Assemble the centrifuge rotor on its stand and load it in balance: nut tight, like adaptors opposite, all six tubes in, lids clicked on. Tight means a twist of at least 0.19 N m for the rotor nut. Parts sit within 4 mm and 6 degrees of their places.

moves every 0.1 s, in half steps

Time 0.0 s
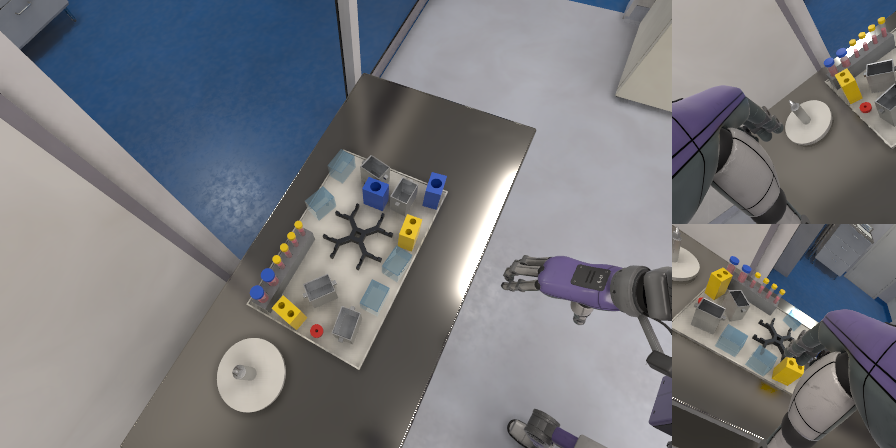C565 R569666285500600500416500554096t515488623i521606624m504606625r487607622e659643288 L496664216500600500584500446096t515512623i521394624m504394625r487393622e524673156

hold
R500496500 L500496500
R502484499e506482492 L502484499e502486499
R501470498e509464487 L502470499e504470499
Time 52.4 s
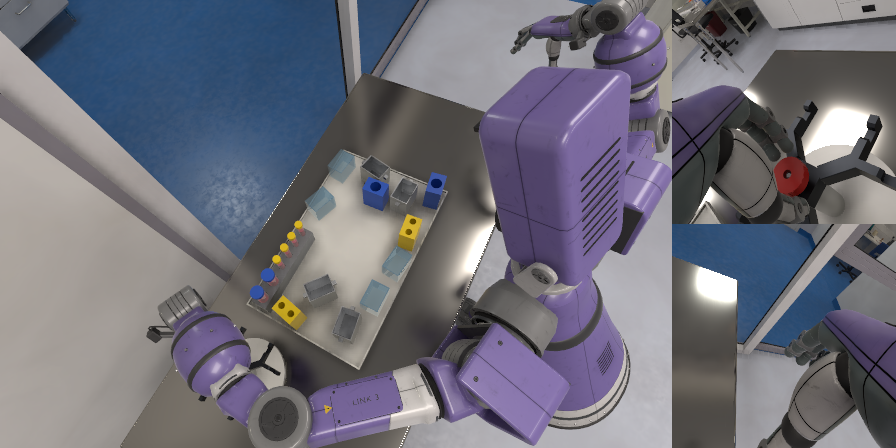C565 R603688437500600500444500583096t515488623i521606624m504606625r488607622e653695385 L419722262500600500451500587044t515483624i523423625m506423625r490460566e464662239

hold
Lt500495500i500504500m500505500
hold
Lt500495500i500504500m500505500
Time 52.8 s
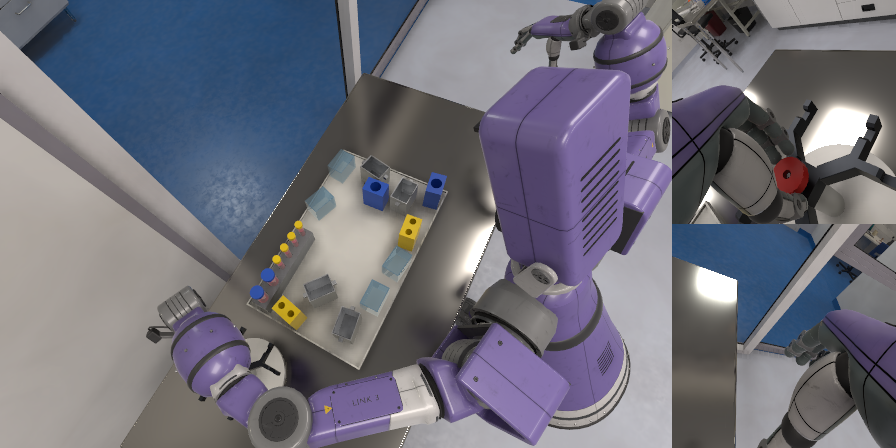C565 R603687437500600500444500583096t515488623i521606624m504606625r488607622e653695385 L419722262500600500452499588036t515479625i523427625m506428625r490460566e464662239

Lt500495500i500504500m500505500
Lt500496500i500504500m500505500
Lt500496500i500504500m500505500
Lt500501500i500504500m500505500
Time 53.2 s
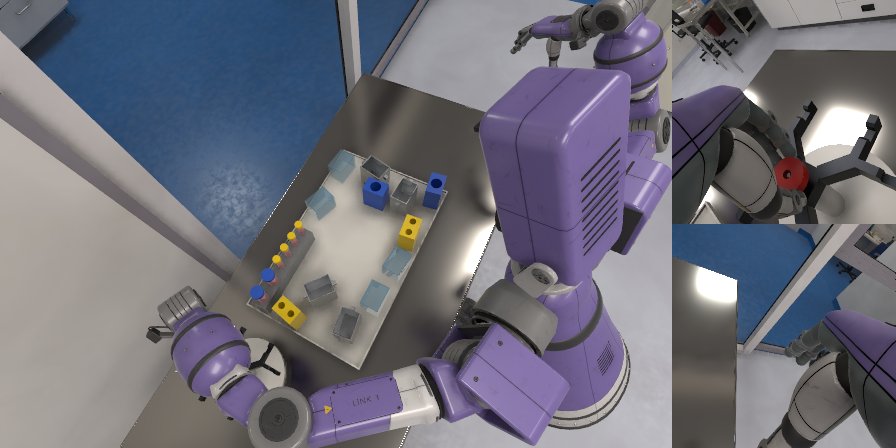C565 R603687437500600500444500583096t515488623i521606624m504606625r488607622e653695385 L419722262500600500452499588029t515476625i523432625m506433626r490460566e464662239

Lt500501500i500504500m500500499
L500500500500518500500i500504500m500500499
L500502500500564500500t500495499i500501500m500503499
L500502500500602500500t501487497i500504498m500507498r500500498e519488444
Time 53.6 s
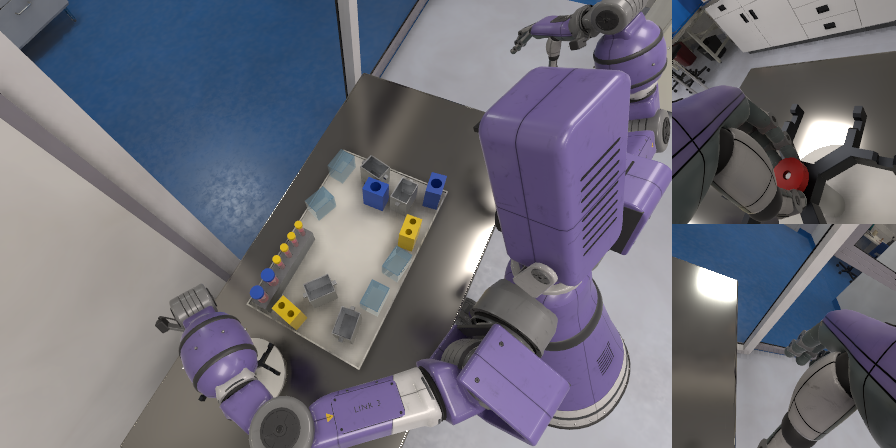C565 R603687437500600500444500583096t515488623i521606624m504606625r488607622e653695385 L419722261500600500481500598027t515476624i524433626m506433625r490460566e464661236

L500500500500618500500t502481495i499508497m500510497r500500497
L500500500500618500500t502480495i499509498m500510497
L500500500500618500500t502478494i498510497m499511496r500500497
L500500500500620500500t501477493i498511497r500500497
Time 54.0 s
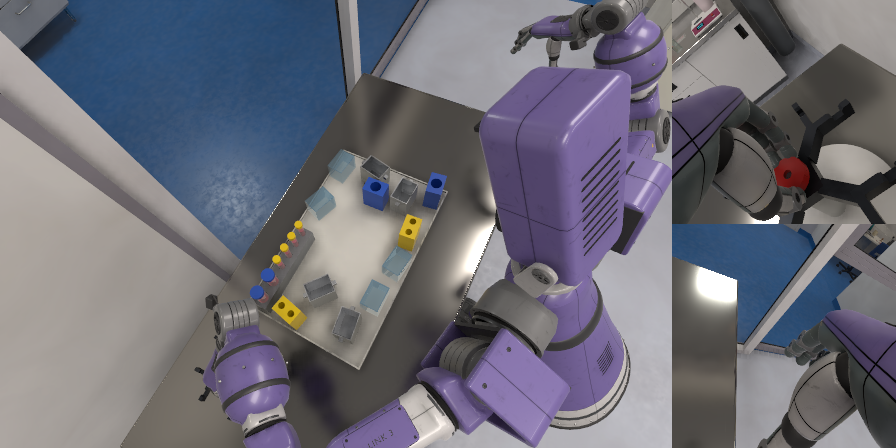C565 R603687437500600500444500583096t515488623i521606624m504606625r488607622e653695385 L419722261500600500564500577025t516474624i523434625m506435625r490459562e472662219

L500500500500620500500t501478493
L500500500500616500500i499511497r500499497
L500502500502616499500
L500502500502614499500
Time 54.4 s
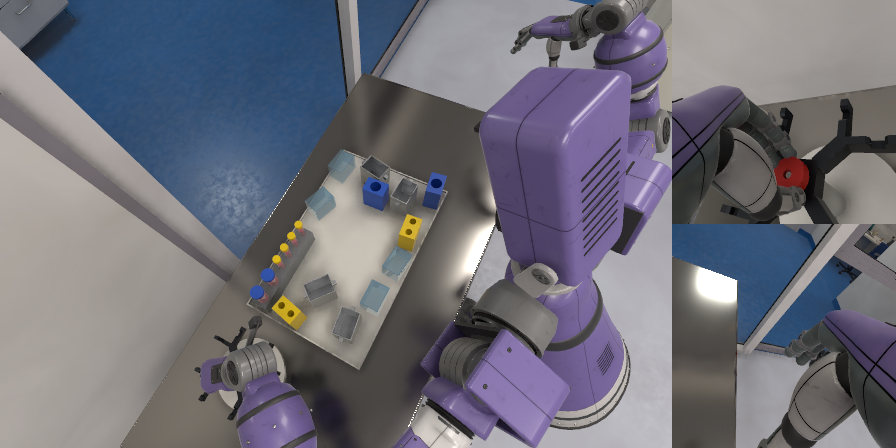C565 R603687437500600500444500583096t515488623i521606624m504606625r488607622e653695385 L419722262500600499600500501024t515474624i524433625m505435625r490459558e485670201

L500502500502604499500r500499498
L500502500502596499500e530520481
L500500500502596499500
L502500499502594499500r500499499
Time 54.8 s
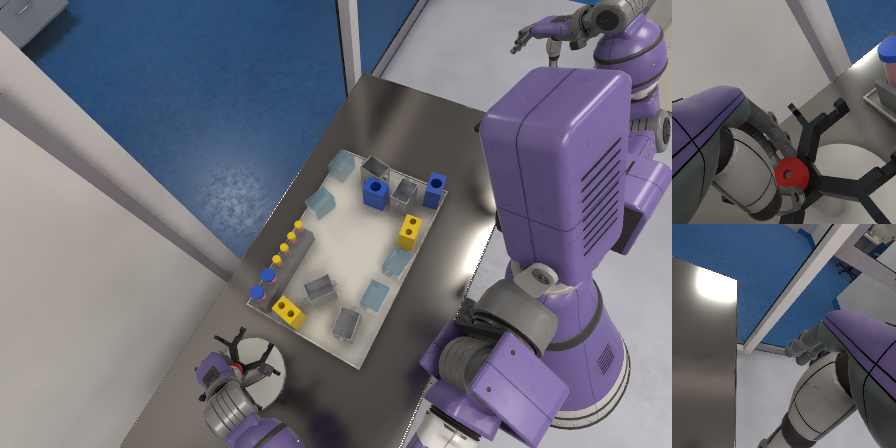C565 R603687437500600500444500583096t515488623i521606624m504606625r488607622e653695385 L419722262500600500575500434024t515474624i524433625m505435625r490458557e492674196

L501502498500592500500
L500502500500592500500
L499502498500594500500
L501502498499602498500
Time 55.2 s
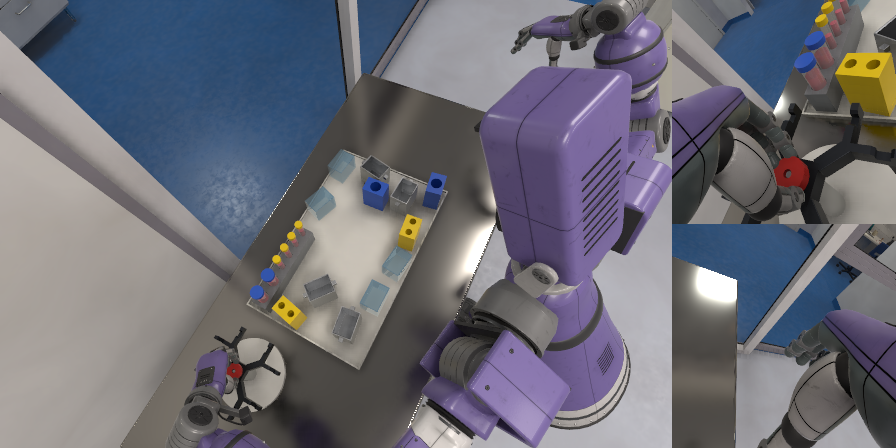C565 R603687437500600500444500583096t515488623i521606624m504606625r488607622e653695385 L419722261500600500517500402024t515473624i524433625m505435625r490457556e486670201

L501502498498614501500
L499500498498620501500
L500500500498620501500
L500502500498622501500t501480494m501512495
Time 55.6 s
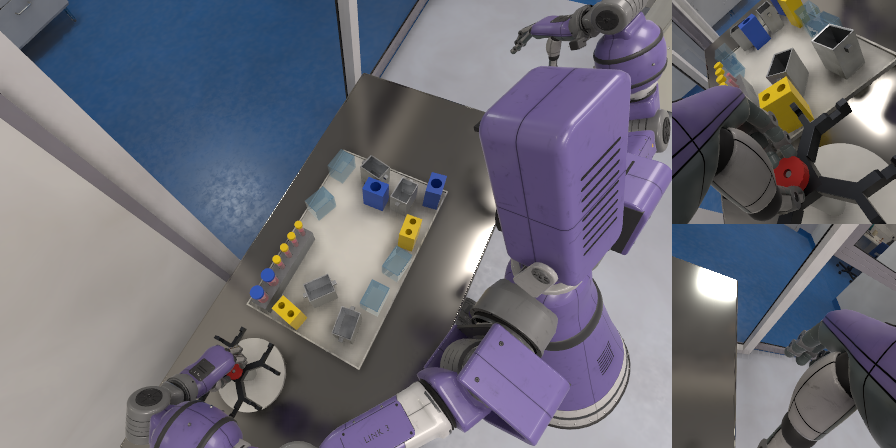C565 R603688437500600500444500583096t515488623i521606624m504606625r488607622e653695385 L419722262499600500436500424024t515473624i524433625m505434625r490457556e470665221

L500502500498620501500e446496627
L502502499498620499500
L501500498496620501500
L501500498498590499500e491490553
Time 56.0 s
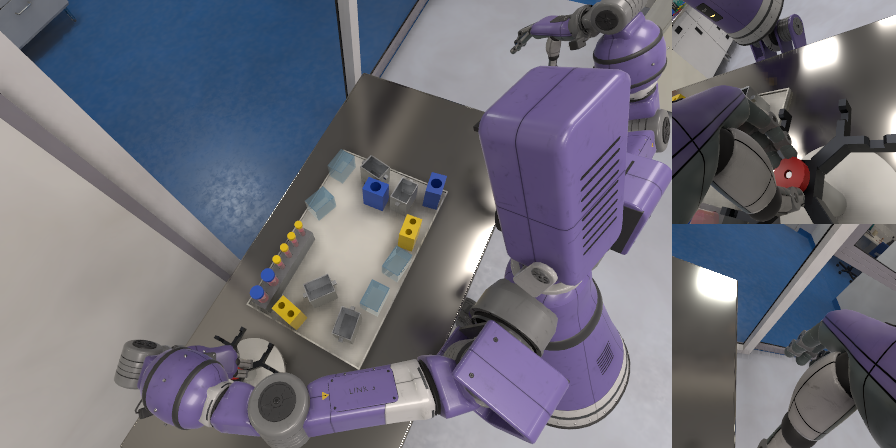C565 R603688437500600500444500583096t515488623i521606624m504606625r488607622e653695385 L419722262500600501400500499024t514474624i524434625m507435625r490457556e462665243

L499500498498542499500
L499500498498510501500
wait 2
Li498510497m499511496
Lt501490498i499505499m500505498
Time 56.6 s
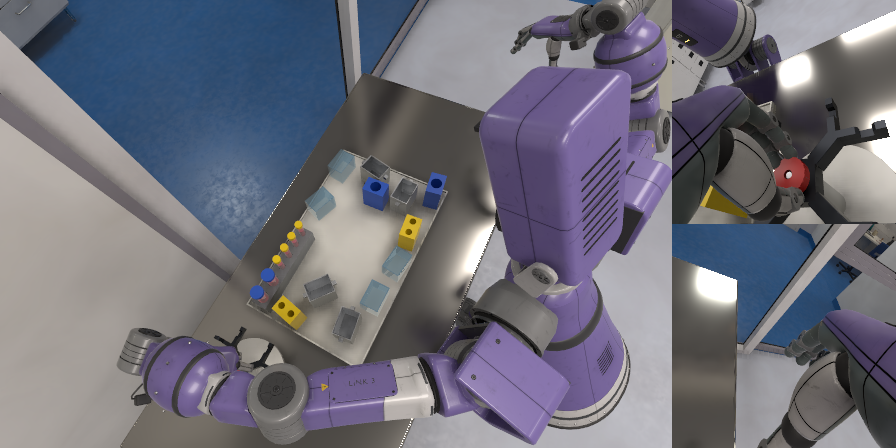C565 R603687437500600500444500583096t515488623i521606624m504606625r488607622e653695385 L419722262500600500400500509024t514474624i524434625m506435625r490457556e462663247

L499498498t500501500i501500500m501500500
Li500499500m500499500
L500498500500492500500t500501500i500498500m500499500
L499498498500454500500t500502500i499498500m500498500
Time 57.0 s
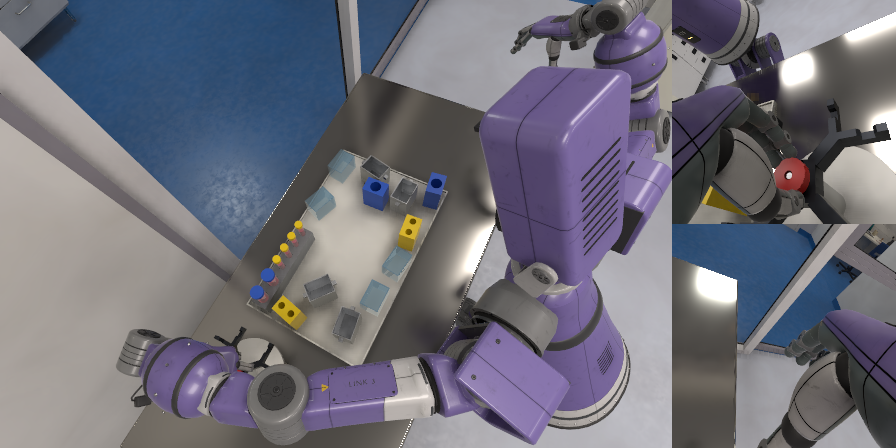C565 R603687437500600500444500583096t515488623i521606624m504606625r488607622e653695385 L419722262500600500400500503029t513477624i524432625m507433625r490457556e462663246

L499500498501410502500t501503500i500497500m500497500
L499500498500388500500t501507500i500493500m500491500r500502504
L500500500500384500500t501505500i500493500r500503506e534494396
L501500502502384499500m500495500r500502507
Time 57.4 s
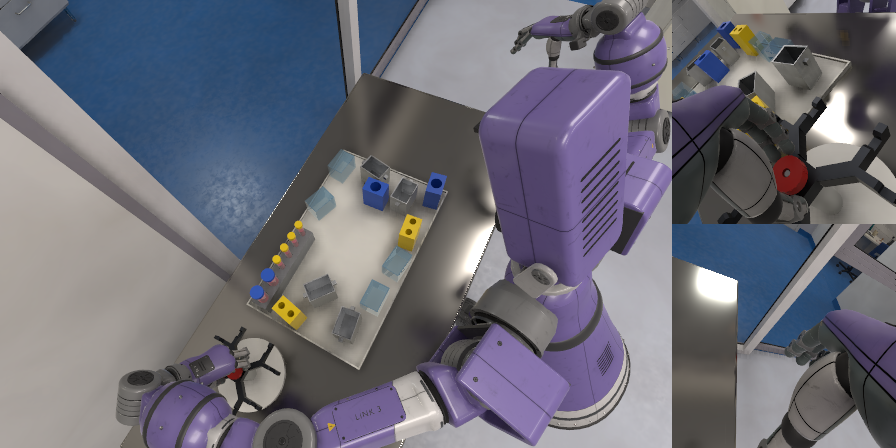C565 R603687437500600500444500583096t515488623i521606624m504606625r488607622e653695385 L419722261500600498428499430042t514482624i524425625m507424625r490459561e466664231

L502498501502382501500r500501505
L500498500502384501500r500500504
L501500502502384501500
L501500502502388501500
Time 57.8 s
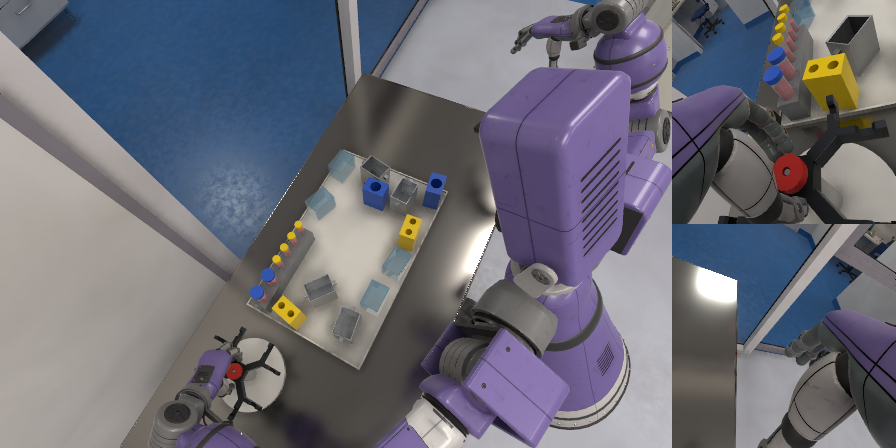C565 R603687437500600500444500583096t515488623i521606624m504606625r488607622e653695385 L419722261501600498506498400044t514483624i524424625m507424625r490460566e480668207

L501496502502398501500
L501496502503402503500
L501498502503406503500e543524469
L501500502502408501500
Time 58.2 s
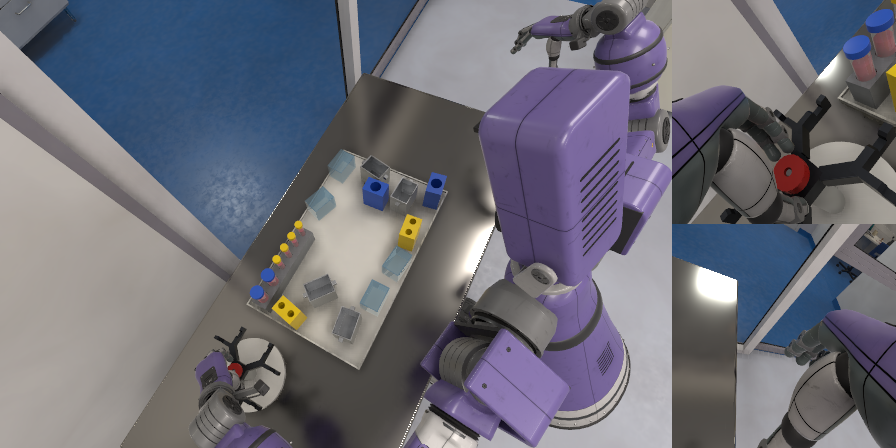C565 R603688437500600500444500583096t515488623i521606624m504606625r488607622e653695385 L419722261500600499570499429044t514483624i524424625m507424625r490460566e491673197

L501500502502410501500
L501500502501406502500
L501500502500400500500
L499500502500396500500
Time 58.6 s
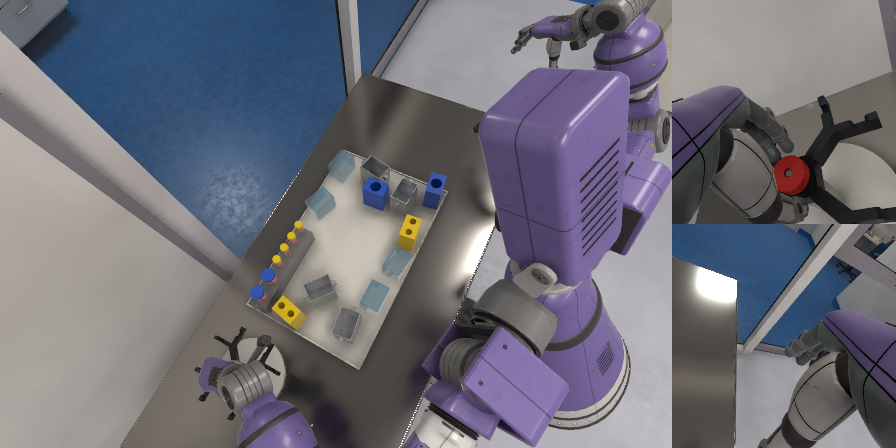C565 R603687437500600500444500583096t515488623i521606624m504606625r488607622e653695385 L419722261501600500600499491044t514483624i524424625m507424625r490460566e490672197

L498500501498388501500
L498502501498384501500e429466569
L498502501498384501500
L498500501498386499500e433462591
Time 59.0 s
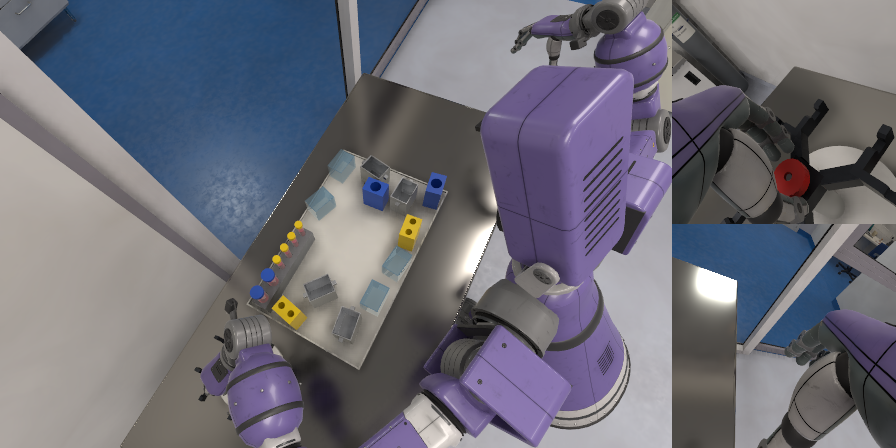C565 R603687437500600501444500583096t515488623i521606624m504606625r488607622e653695385 L419722261499600501573500568044t514483624i524424625m507424625r490460566e477666211

L502504501497386497500
L500498500498386499500
L501500502499384498500e462488584
L501500502499386498500
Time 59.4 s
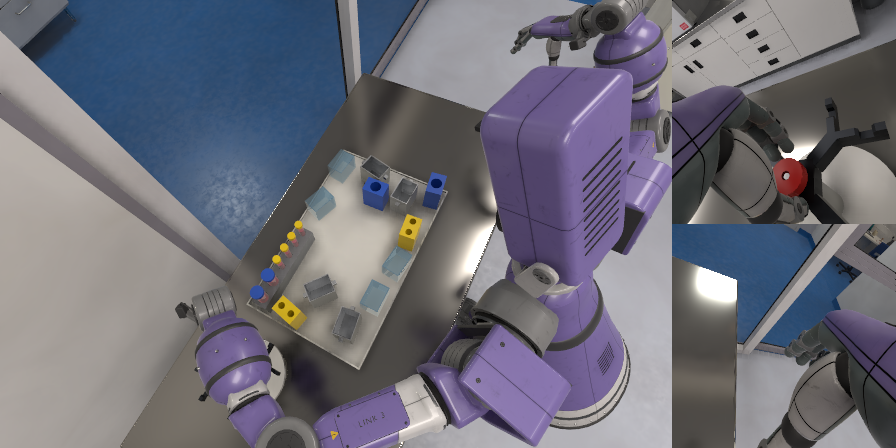C565 R603687437500600501444500583096t515488623i521606624m504606625r488607622e653695385 L419722262499600501496499600044t514483624i524424625m507424625r490460566e467662229

L501498502499384498500e476494574
L502502501499386498500e482494566
L501498502498418501500
L500498500498464501500
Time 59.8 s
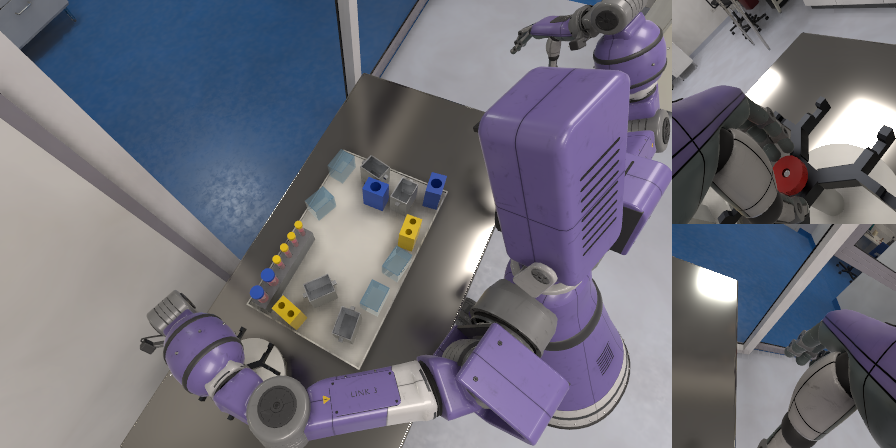C565 R603687437500600500444500583096t515488623i521606624m504606625r488607622e653695385 L419722262500600500433500574044t514483624i524424625m507424625r490460566e463661242

hold
L500500500500500500500
L500500500
Lt501499500i500501500m500501500
Lt501495500i500505500m500505500
hold
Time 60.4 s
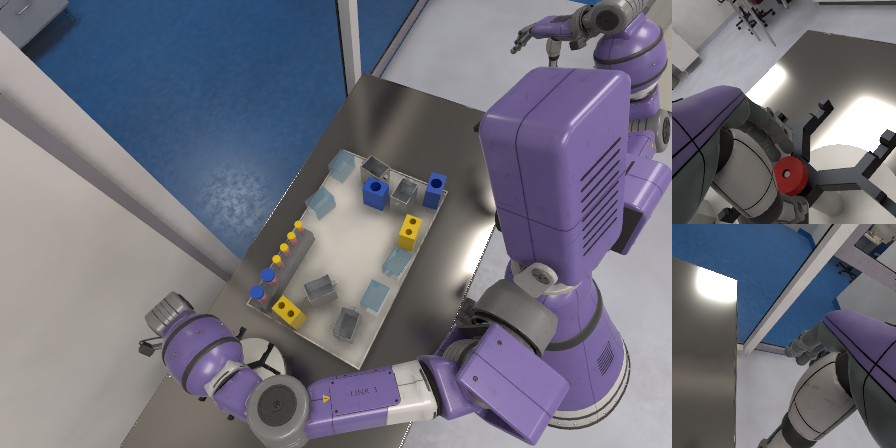C565 R603687437500600500444500583096t515488623i521606624m504606625r488607622e653695385 L419722262500600500432500574041t515482624i524426625m507425625r490460566e463662243

Lt500495500i500505500m500505500
Lt500496500i500505500m500505500
Lt500496500i500505500m500505500
Lt500496500i500505500m500505500
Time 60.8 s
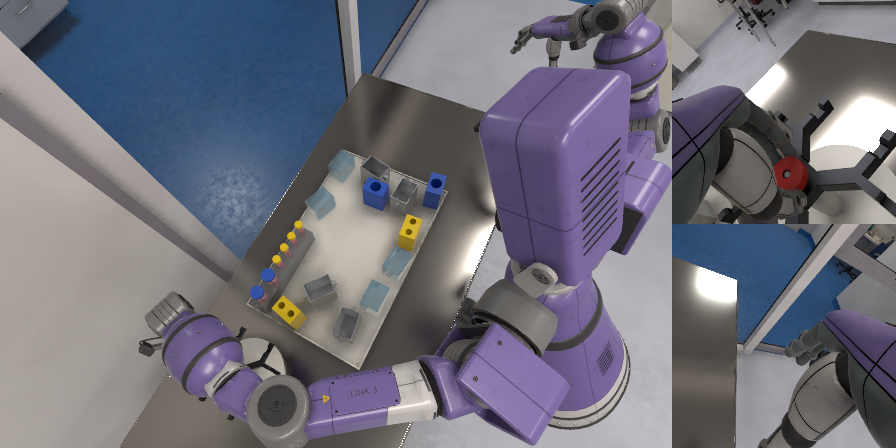C565 R603687437500600500444500583096t515488623i521606624m504606625r488607622e653695385 L419722262500600500432500574030t515476624i524431625m507431625r490460566e463662243

Lt499500500i500501500m500501500
Lt500490498i499505499m499505498r500500499
Lt502480494i499509497m499509496r500500497
Lt503473491i498513496m499513495
L500500500500530500500r500500497
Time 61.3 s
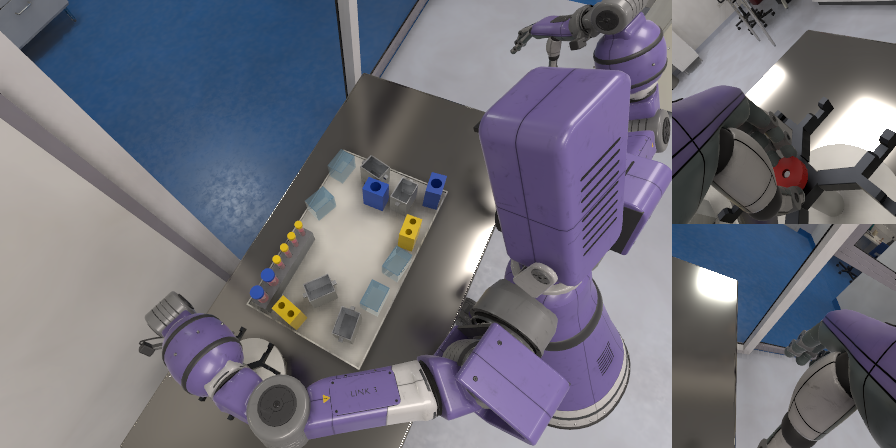C565 R603687437500600500444500583096t515488623i521606624m504606625r488607622e653695385 L419722262500600500434500576024t515473624i524433625m506433625r490460563e463662243

L502500499500576500500i498514496m500513495r500500497e511480466
L499500498502604499500
L499500498500612500500r500500497
L499500498500614500500
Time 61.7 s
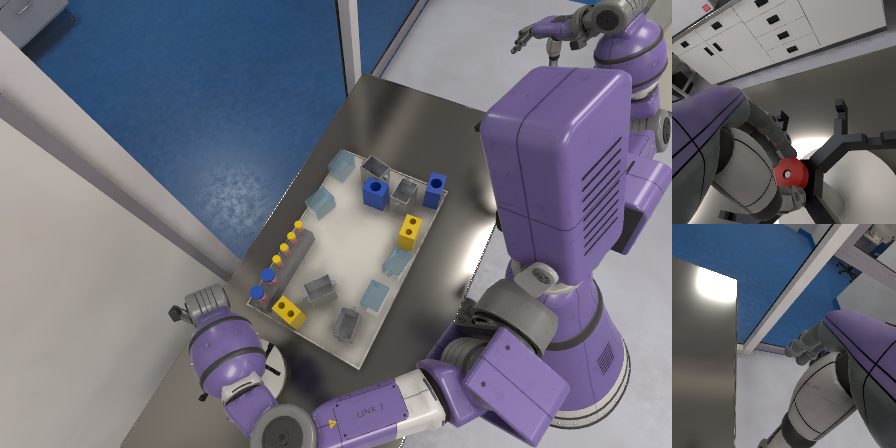C565 R603688437500600500444500583096t515488623i521606624m504606625r488607622e653695385 L419722262500600500505500600024t516474624i524434625m506434625r490460559e466659233

L499502498500614500500t502474491r500499497e532504419
L499502498500612500500
L500502500502614499500
L499502498502614499500m500511496r500499499
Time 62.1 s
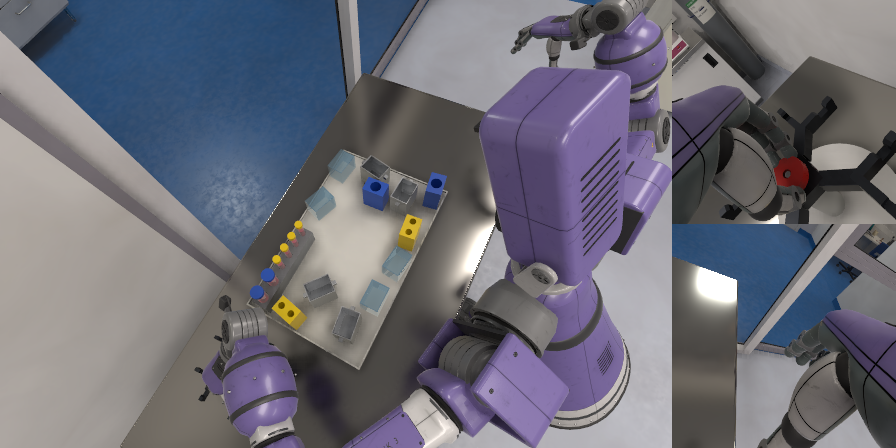C565 R603687437500600500444500583096t515488623i521606624m504606625r488607622e653695385 L419722262500600500579500562024t516474624i524434625m506434625r490459557e475663214

L499502498500614500500
L500502500500612500500
L500502500502614499500r500499499
L499502498502610499500
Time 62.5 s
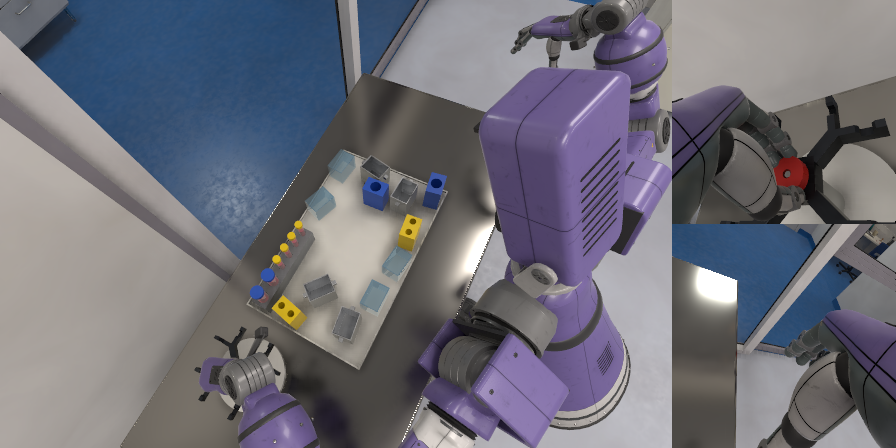C565 R603687437500600500444500583096t515488623i521606624m504606625r488607622e653695385 L419722262500600500598500482024t515473624i524434625m506434625r490457556e488673199

L499500498502600499500
L499500498502592499500
L499502498502590499500
L500502500500592500500
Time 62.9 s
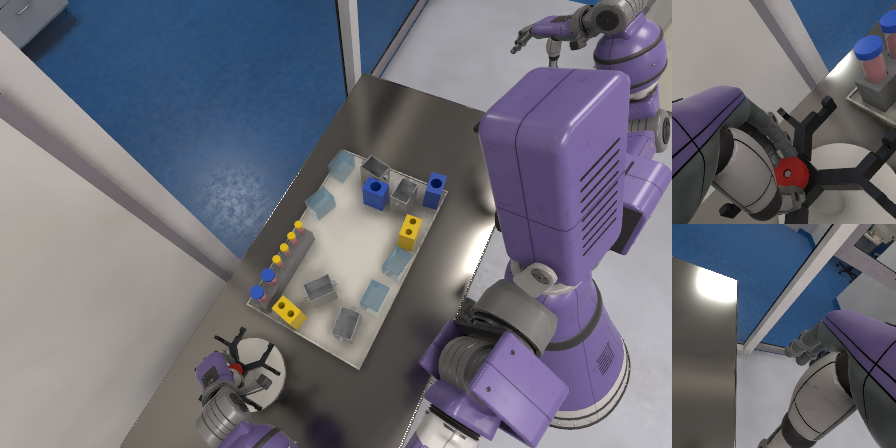C565 R603687437500600500444500583096t515488623i521606624m504606625r488607622e653695385 L419722261500600500564500423024t515473624i524434625m506434625r490457556e492674196

L500502500499594498500
L499502498499596498500
L499502498500604500500
L501502498500608500500
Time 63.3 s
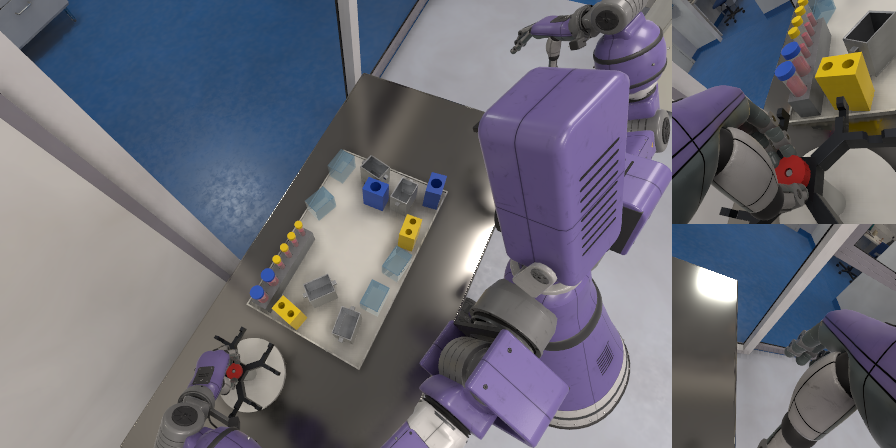C565 R603687437500600500444500583096t515488623i521606624m504606625r488607622e653695385 L418722261500600500497500400024t520473624i523432626m506435625r490457556e482669205

L501502498500614500500t497475492i498516495
L504502499498616499500
L502500499500500500500t492477492i498519494
hold
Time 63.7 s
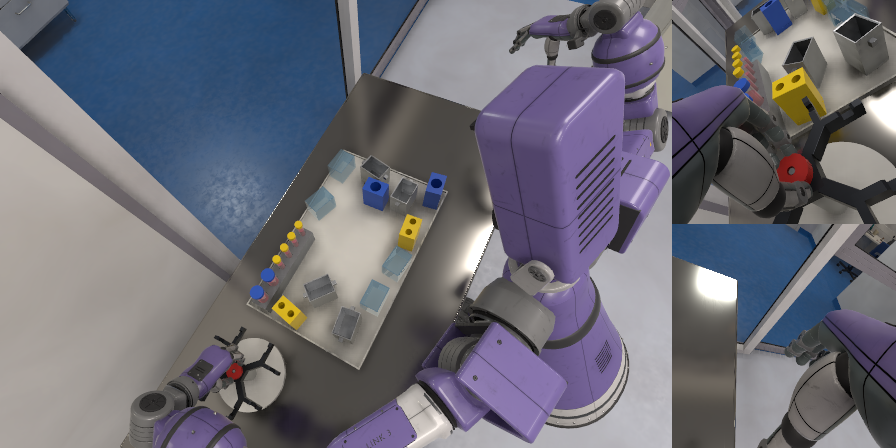C565 R602688438500600500444500583096t515488623i521606624m504606625r488607622e653695385 L418722262500600501466501406023t519472624i524432626m505435625r490457556e472666217

Lt490475491i498517495m501507497
Lm501511496
hold
Lt496478492m501510496
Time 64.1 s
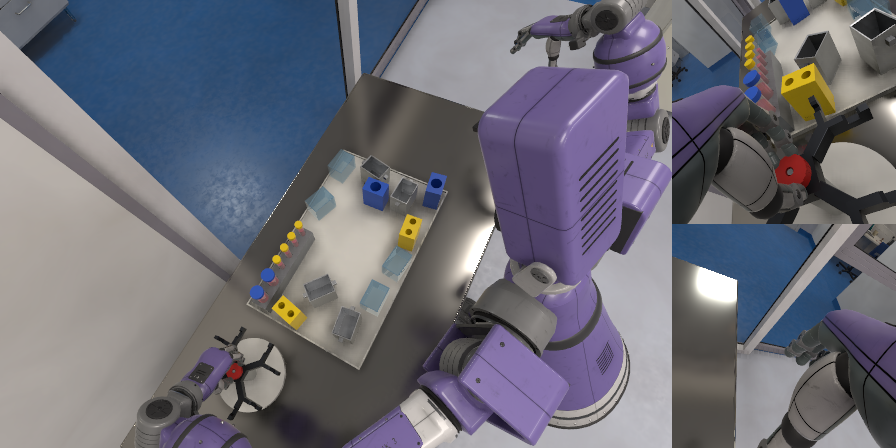C565 R603688437500600500444500583096t515488623i521606624m504606625r488607622e653695385 L418722262499600501468501405023t518472624i525432626m505435625r490457556e475666214

Lt497489497i498508498m501505498
L500498500t500501500i500499500m500500499
L500496500i500499500m500499500
L500494500t500501500i500499500m500498500
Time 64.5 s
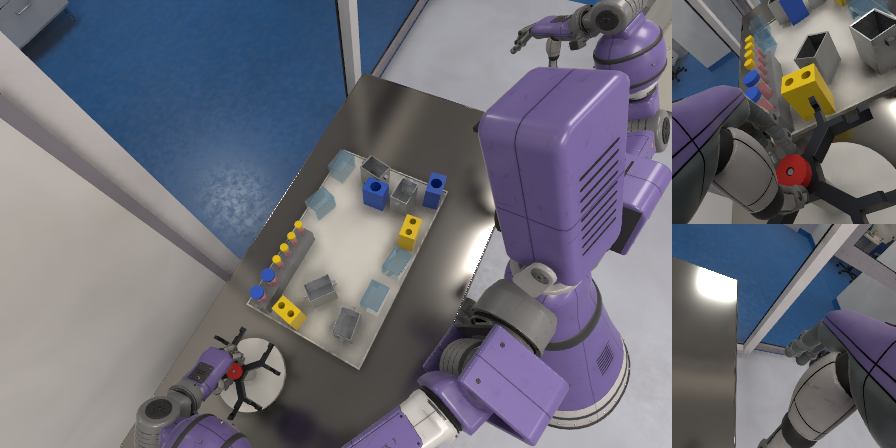C565 R603687437500600500444500583096t515488623i521606624m504606625r488607622e653695385 L418722262499600501467501406027t518474624i526430626m505434625r490457556e475666214

L505480503500500500500t499501500i500498500m500498500
L509460508500498500500t500503500i500497500m500497500
L522456525500492500500t499509500i499492500m500491500r500502504
L543472546500486500500t498513500i499488499m501486500r500503506
